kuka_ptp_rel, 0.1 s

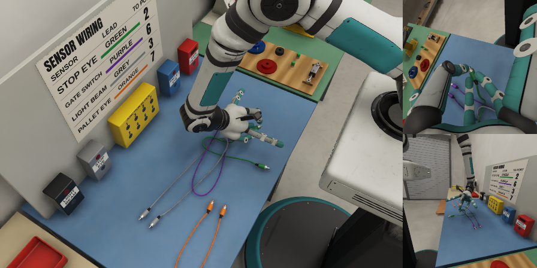R joints -19 56 107 -31 66 -11, 390 -6 108, -45 -65 -61, 34 51 -79, 18, tips 0 -16 146, 113 -37 129, 11 13 147, -11 13 147, -113 -37 129. Torso joints 830. Base. Camera 207 618 958, 30 -49 -82, -86 -51 -1

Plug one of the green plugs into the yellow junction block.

PTP_REL {A1 -0.52, A2 -0.52, A3 0.82, A4 -2.28, A5 -1.11, A6 -0.37}
GRIP(2.9)
